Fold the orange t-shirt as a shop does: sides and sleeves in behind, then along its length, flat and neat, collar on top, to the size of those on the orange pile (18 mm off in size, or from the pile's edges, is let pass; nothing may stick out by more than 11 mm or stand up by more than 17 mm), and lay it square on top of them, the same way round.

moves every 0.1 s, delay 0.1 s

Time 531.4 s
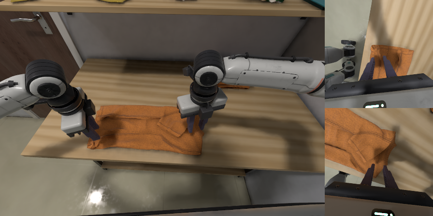C552 R531613310509600502597491522032e599544291 L441613305497600508467491594032e381559260 E497552

R495509501 L500510499
R497508501 L500509499
R499507501 L501507499
R500504500 L500504500
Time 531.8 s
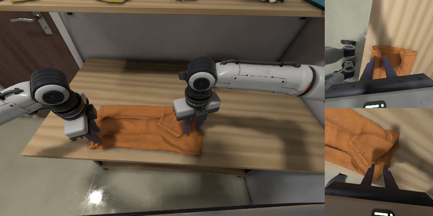C552 R529617310509600502597491523032e597546292 L441617304497600508467492594032e380560259 E497552

hold
hold
hold
R500502500 L500502500
R499504501 L500504500
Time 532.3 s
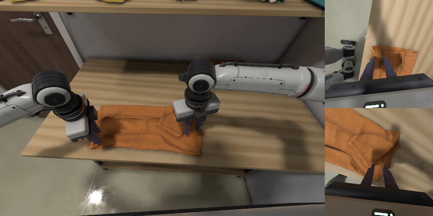C552 R529618310509600502597491523032e597547292 L441618304497600508467491594032e380560258 E497552

R499506501 L500505500
R499507501 L500506501
R500507501 L500507501
R500507501 L500508501
